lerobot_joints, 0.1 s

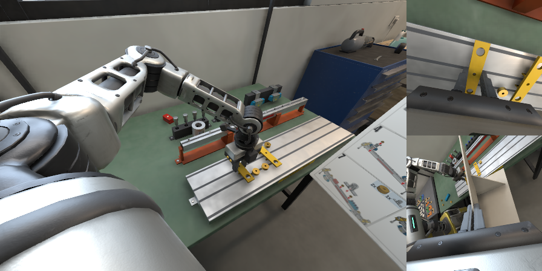R joints 115 48 -104 63 -33 93 -32, 508 -234 385, -8 70 -71, 77 -42 -49, 3. L joints 89 43 -113 102 -98 66 -47, 434 190 48, 3 0 -100, 95 -32 3, 27. Torso joints 449. Base. Head 43 43. Camera 101 57 508, 54 50 -68, 68 -73 0
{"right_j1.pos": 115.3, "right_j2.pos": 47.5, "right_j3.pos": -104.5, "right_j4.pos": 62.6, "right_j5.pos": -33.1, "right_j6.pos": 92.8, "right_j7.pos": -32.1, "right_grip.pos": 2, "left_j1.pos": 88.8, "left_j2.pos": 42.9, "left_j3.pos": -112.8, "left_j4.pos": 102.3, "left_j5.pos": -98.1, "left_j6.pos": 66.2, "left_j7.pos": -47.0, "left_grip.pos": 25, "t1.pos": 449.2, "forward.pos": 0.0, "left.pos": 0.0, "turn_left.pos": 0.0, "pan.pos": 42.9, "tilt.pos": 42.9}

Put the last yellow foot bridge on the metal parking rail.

{"right_j1.pos": 115.3, "right_j2.pos": 47.4, "right_j3.pos": -104.5, "right_j4.pos": 62.3, "right_j5.pos": -32.9, "right_j6.pos": 93.1, "right_j7.pos": -32.0, "right_grip.pos": 0, "left_j1.pos": 88.5, "left_j2.pos": 43.0, "left_j3.pos": -112.9, "left_j4.pos": 102.1, "left_j5.pos": -98.3, "left_j6.pos": 66.0, "left_j7.pos": -47.1, "left_grip.pos": 15, "t1.pos": 449.3, "forward.pos": 0.0, "left.pos": 0.1, "turn_left.pos": 0.0, "pan.pos": 42.9, "tilt.pos": 42.9}
